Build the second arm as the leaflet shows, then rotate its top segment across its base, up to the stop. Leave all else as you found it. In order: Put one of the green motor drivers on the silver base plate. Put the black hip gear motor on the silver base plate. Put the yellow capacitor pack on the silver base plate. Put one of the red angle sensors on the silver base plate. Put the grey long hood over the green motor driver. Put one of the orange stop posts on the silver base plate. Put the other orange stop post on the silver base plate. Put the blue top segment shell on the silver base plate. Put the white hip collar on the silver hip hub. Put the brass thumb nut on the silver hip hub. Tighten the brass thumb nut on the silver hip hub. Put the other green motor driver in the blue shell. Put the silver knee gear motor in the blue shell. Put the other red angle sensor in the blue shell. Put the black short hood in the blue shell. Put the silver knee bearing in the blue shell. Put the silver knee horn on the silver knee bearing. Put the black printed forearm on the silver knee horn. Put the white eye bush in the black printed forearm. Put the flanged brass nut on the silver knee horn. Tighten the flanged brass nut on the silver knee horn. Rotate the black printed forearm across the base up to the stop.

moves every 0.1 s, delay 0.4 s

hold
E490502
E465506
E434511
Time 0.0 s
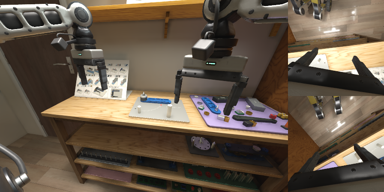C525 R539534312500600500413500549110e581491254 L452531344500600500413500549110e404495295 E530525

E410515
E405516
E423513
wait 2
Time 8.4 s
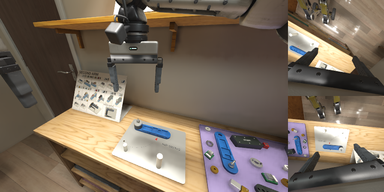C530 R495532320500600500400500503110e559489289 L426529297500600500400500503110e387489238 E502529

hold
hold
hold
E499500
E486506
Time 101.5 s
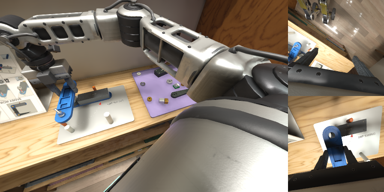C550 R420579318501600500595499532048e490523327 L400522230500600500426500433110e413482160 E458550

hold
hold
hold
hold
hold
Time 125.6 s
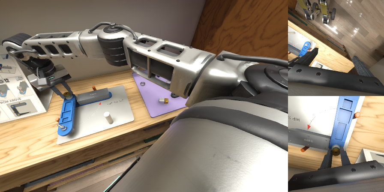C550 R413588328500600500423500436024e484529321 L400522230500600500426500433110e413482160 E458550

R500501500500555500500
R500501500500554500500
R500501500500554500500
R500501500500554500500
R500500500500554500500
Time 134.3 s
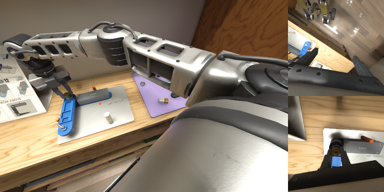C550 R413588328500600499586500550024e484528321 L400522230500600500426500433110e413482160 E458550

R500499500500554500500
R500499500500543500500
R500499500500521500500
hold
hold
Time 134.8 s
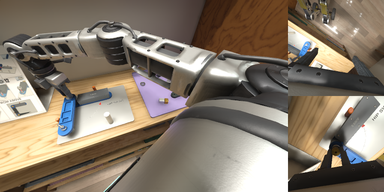C550 R413588328500600500584500445024e484528321 L400522230500600500426500433110e413482160 E458550

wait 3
R500498501
hold
hold
R500498500500500500510
R500498500500501500508
hold
R500501500500500500500
R500501500500487500500
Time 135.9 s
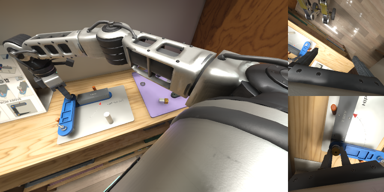C550 R413588328500600500572500431024e484528321 L400522230500600500426500433110e413482160 E458550

R501500500500466500500
R501500500500452500500
R500500500500447500500
R500500499500446500500
R500500499500446500500
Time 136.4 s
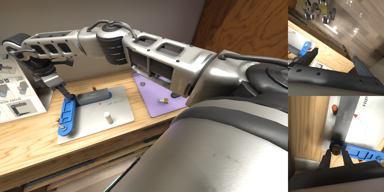C550 R413588328500600500581500441032e484528321 L400522230500600500426500433110e413482160 E458550

R500500500500446500500
R500500500500445500500
R500501500500445500500
R500501500500446500500
R500500500500446500500
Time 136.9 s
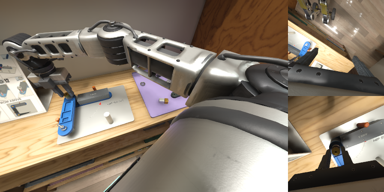C550 R413588328500600500594500534032e484528321 L400522230500600500426500433110e413482160 E458550

R500499500500446500500
R500500500500446500500
R500500500500446500500
R500500500500446500500
R500500500500446500500
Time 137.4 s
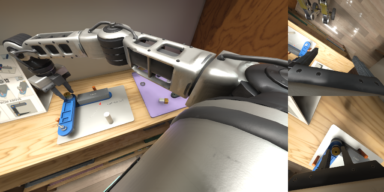C550 R413588328500600500521500598032e484528321 L400522230500600500426500433110e413482160 E458550

R500500500500446500500
R500500500500446500500
R500500500500445500500
R500500500500445500500
R500500501500446500500
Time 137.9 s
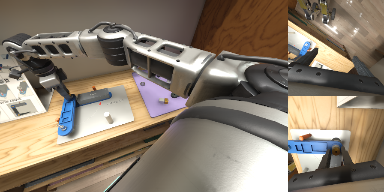C550 R413588328500600500429500570032e484529321 L400522230500600500426500433110e413482160 E458550

R500500501500446500500
R500500500500446500500
R500500500500446500500
R500500500500446500500
R500500500500446500500
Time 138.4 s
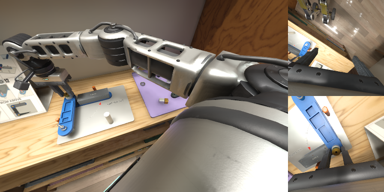C550 R413588328500600500403500477032e485529321 L400522230500600500426500433110e413482160 E458550

R500500500500458500500
R500500500500479500500
hold
hold
R500500500500500500467
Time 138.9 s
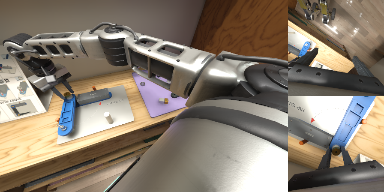C550 R413588328500600500457500410032e485529321 L400522230500600500426500433110e413482160 E458550

hold
hold
hold
R500500500501504500500
R500500500501523500500
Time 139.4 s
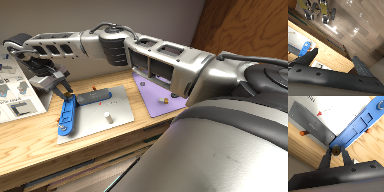C550 R413588328500600500475500403025e485529321 L400522230500600500426500433110e413482160 E458550

R500500500500543500500
R500500500500552500500
R500500500500554500500
R500500500500554500500
R500500501500554500500
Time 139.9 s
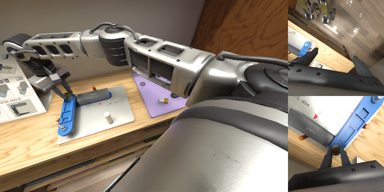C550 R413588328500600500454500411024e485529321 L400522230500600500426500433110e413482160 E458550

R500500501500554500500
R500500501500554500500
R500500500500554500500
R500500500500555500500
R500499500500555500500
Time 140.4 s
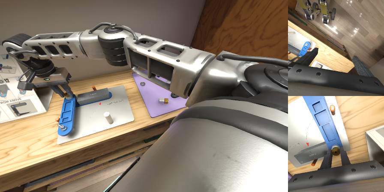C550 R413588328500600500400500500024e484529321 L400522230500600500426500433110e413482160 E458550

R500499500500554500500
R500499500500554500500
R500499500500554500500
R500499500500554500500
R501499500500554500500
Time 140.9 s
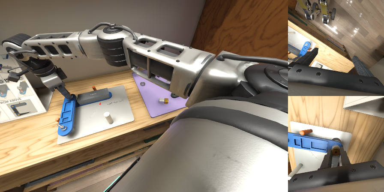C550 R413588328500600500447500585024e484529321 L400522230500600500426500433110e413482160 E458550

R501499500500555500500
R500499500500555500500
R500499500501554500500
R500499500501554500500
R500499500500554500500
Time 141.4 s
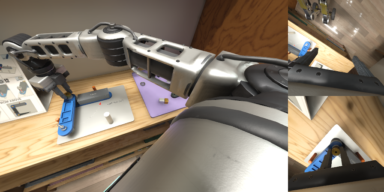C550 R413588328500600500543500590024e484529321 L400522230500600500426500433110e413482160 E458550

R500499500500554500500
R500499500500554500500
R500499500500554500500e501495501
R500499500500555500500
R500499500500551500500
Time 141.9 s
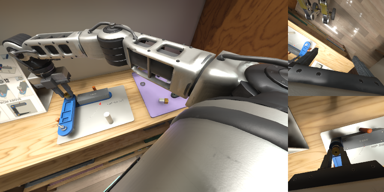C550 R413588328500600500599500512024e484529321 L400522230500600500426500433110e413482160 E458550

R500499500500532500500
hold
R500499500500502500500
hold
hold
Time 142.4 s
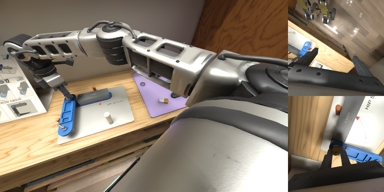C550 R413588328500600500573500432024e484528321 L400522230500600500426500433110e413482160 E458550

R500499500500500500510
R500499500500500500508
hold
hold
R500500500500496500500
R500500500500477500500
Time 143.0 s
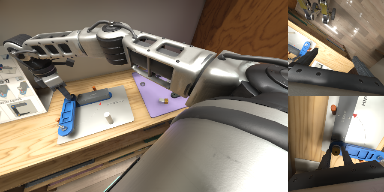C550 R413588328500600500572500430033e484528321 L400522230500600500426500433110e413482160 E458550

R500500500500458500500
R500501500500448500500
R500501499500446500500
R500500499500446500500
R500500500500446500500
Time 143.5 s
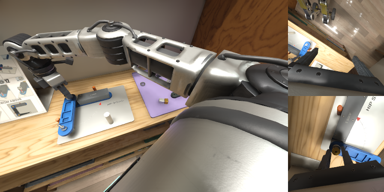C550 R413588328500600500590500457032e484528321 L400522230500600500426500433110e413482160 E458550

R500500500500446500500
R500500500500446500500
R500500500500445500500
R500500500500445500500
R500500500500446500500
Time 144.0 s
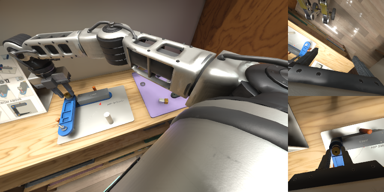C550 R413588328500600500585500552032e484528321 L400522230500600500426500433110e413482160 E458550

R500500500500446500500
R500500500500446500500
R500500500500446500500
R500500500500446500500
R500500500500446500500
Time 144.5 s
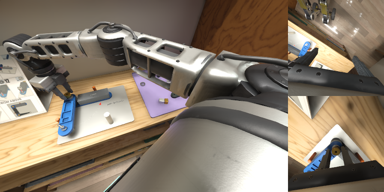C550 R413588328500600500501500600032e484529321 L400522230500600500426500433110e413482160 E458550

R500500500500446500500
R500500500500446500500
R500500501500446500500
R500500501500446500500
R500500500500446500500
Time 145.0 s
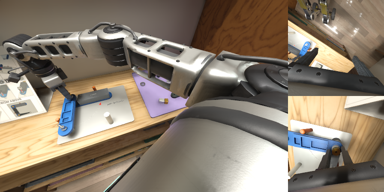C550 R413588328500600500422500563032e484529321 L400522230500600500426500433110e413482160 E458550

R500500500500445500500
R500500500500445499500
R500500500500446499500
R500500499500446500500
R500500500500450500500
